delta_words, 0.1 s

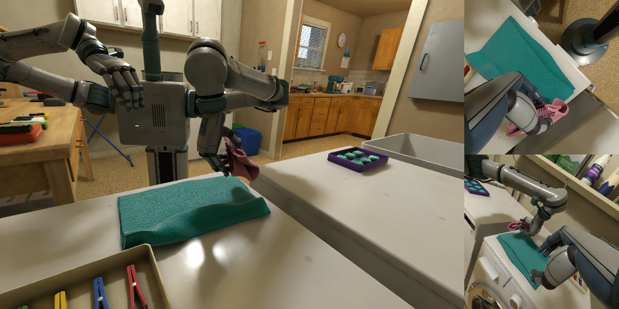R -243 81 532, 28 96 -6, 79 -27 -56, 36, tips 15 22 122, 21 73 123, 4 73 123, -13 74 120, -28 75 108. L 6 191 482, 65 67 35, 60 -74 31, 14, tips 11 -19 123, 19 -46 116, 4 -48 116, -12 -68 119, -28 -82 106. Camera 284, 2 35 94, 100 -5 0

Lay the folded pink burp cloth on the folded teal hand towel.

R tipaway 0 open 1t500499500i500500500m500500500l500499500 L left 36 down 4 near 18 tipleft 1 close 14t501490498i500505497m500504499r500500500l500500500
